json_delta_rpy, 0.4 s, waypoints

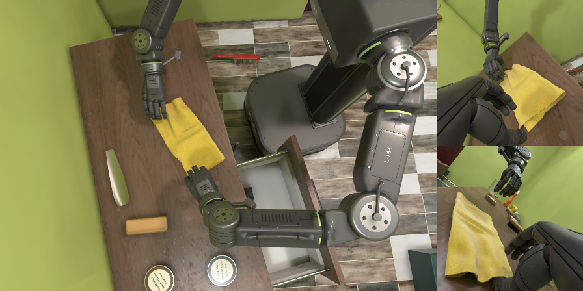R 599 53 824, 8 47 -88, 14 87 48, 35, tips 13 15 104, 18 63 105, 3 63 105, -11 63 102, -23 65 92. L 531 299 887, 4 -14 -99, -21 97 -15, 30, tips 13 -18 105, 18 -61 106, 3 -61 105, -11 -61 102, -23 -63 92. Camera 528 391 1719, -7 -21 -98, -96 27 1

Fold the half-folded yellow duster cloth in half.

{"right": {"position": {"x": 27.2, "y": 15.0, "z": -0.5}, "rotation": {"roll": 0.0, "pitch": 0.1, "yaw": -0.6}, "grip": 0.43, "thumb": {"thumb_x": 0.1, "thumb_y": -0.2, "thumb_z": 0.0}, "index": {"index_x": 0.0, "index_y": 0.1, "index_z": -0.2}, "ring": {"ring_x": 0.0, "ring_y": 0.7, "ring_z": -0.1}, "little": {"little_x": 0.1, "little_y": -0.5, "little_z": 0.0}}, "left": {"position": {"x": 0.2, "y": 0.0, "z": -0.1}, "rotation": {"roll": 0.0, "pitch": 0.0, "yaw": -0.1}, "thumb": {"thumb_x": 0.0, "thumb_y": 0.2, "thumb_z": 0.2}, "index": {"index_x": 0.0, "index_y": -0.2, "index_z": 0.0}, "middle": {"middle_x": 0.0, "middle_y": -0.1, "middle_z": 0.0}, "little": {"little_x": 0.0, "little_y": -0.2, "little_z": 0.0}}}
